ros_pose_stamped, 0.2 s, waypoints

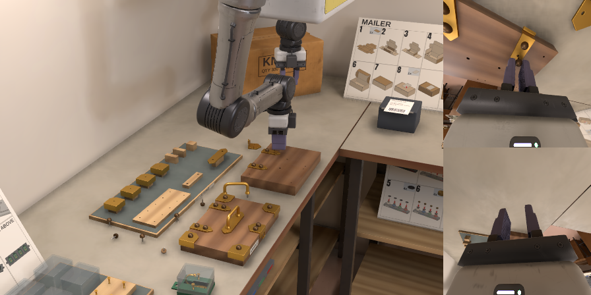R 197 -399 948, 0 0 -100, -86 -50 0, 30. L 104 -105 859, -2 -2 -100, 30 -95 1, 11. Base. Camera -539 1464 1648, 42 -80 -43, -89 -46 -1
right_pose: {position: {x: 0.1969, y: -0.3994, z: 0.9475}, orientation: {x: -0.867, y: 0.498, z: 0.001, w: 0.001}}
right_gripper: {position: 0.0298}
left_pose: {position: {x: 0.1038, y: -0.1055, z: 0.8594}, orientation: {x: 0.988, y: 0.154, z: -0.013, w: 0.009}}
left_gripper: {position: 0.0110}
base: {forward: 0.0000, left: 0.0000, turn_left: 0.000}

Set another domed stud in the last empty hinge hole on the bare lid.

right_pose: {position: {x: 0.1969, y: -0.3999, z: 0.9474}, orientation: {x: -0.868, y: 0.497, z: 0.001, w: 0.001}}
left_pose: {position: {x: 0.1038, y: -0.1054, z: 0.8514}, orientation: {x: 0.988, y: 0.154, z: -0.017, w: 0.011}}
left_gripper: {position: 0.0070}
base: {forward: 0.0000, left: 0.0000, turn_left: -0.001}
